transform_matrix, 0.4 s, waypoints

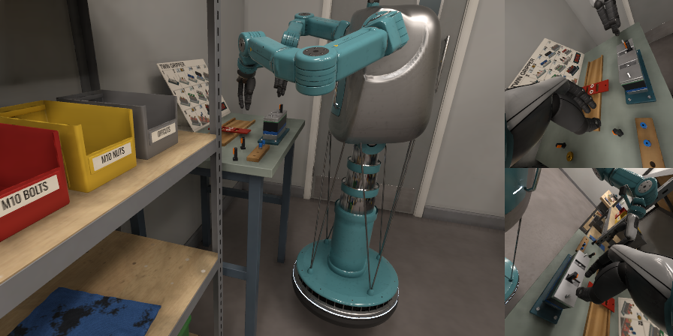R 346 -77 1017, 3 0 -100, 27 96 1, 15, tips 15 26 124, 15 68 125, 6 43 74. L 455 147 1004, 0 2 -100, -42 91 2, 21, tips 15 -29 125, 23 -64 126, 6 -65 126. Base. Camera 294 1220 1210, 11 -92 -37, -99 -13 3
right matrix: -0.963 0.268 0.030 0.346 0.268 0.963 0.000 -0.077 -0.029 0.008 -1.000 1.017; gripper: 0.015; thumb: 0.015 0.026 0.124; index: 0.015 0.068 0.125; middle: 0.006 0.043 0.074
left matrix: -0.908 -0.419 -0.003 0.455 -0.419 0.908 0.018 0.147 -0.004 0.017 -1.000 1.004; gripper: 0.021; thumb: 0.015 -0.029 0.125; index: 0.023 -0.064 0.126; middle: 0.006 -0.065 0.126
base: 0.000 0.000 0.000

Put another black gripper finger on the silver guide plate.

right matrix: -0.753 0.658 -0.001 0.366 0.658 0.753 0.006 -0.165 0.005 0.004 -1.000 1.021; thumb: 0.016 0.027 0.124; middle: 0.006 0.044 0.074
left matrix: -0.908 -0.419 -0.003 0.455 -0.419 0.908 0.018 0.147 -0.005 0.018 -1.000 1.004
